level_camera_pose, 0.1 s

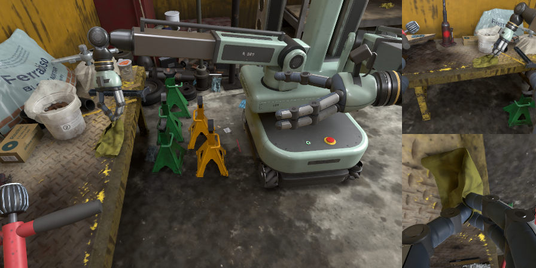R -317 493 638, 4 89 -45, 99 -9 -9, 0, tips 0 -6 147, 12 4 148, -12 6 148. L 147 265 388, -96 18 20, 20 0 98, 126, tips 0 75 145, 12 -74 147, -12 -74 147. Camera 1024, -3 68 73, 100 4 0
R421623409504589455599491491000t500500500i500500500m500500500 L537566347404518520520500598126t500500500i500500500m500500500

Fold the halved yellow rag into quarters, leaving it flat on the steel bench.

R421623410504589454599491491000t500517490i500487492m500487493
